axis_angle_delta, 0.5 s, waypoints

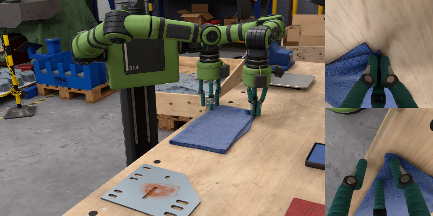R 380 168 900, 1 1 -100, -26 96 1, 39. L 495 274 898, 0 0 -100, 70 71 0, 6. Camera 1522 -245 1342, -92 20 -35, 23 97 -5

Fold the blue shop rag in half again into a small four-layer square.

right position: -0.2 -0.1 0.0; rotation: -0.82 0.57 0.02 0.6; gripper: 3.9
left position: -0.1 0.6 0.2; rotation: 0.66 0.74 -0.14 0.1; gripper: 2.3
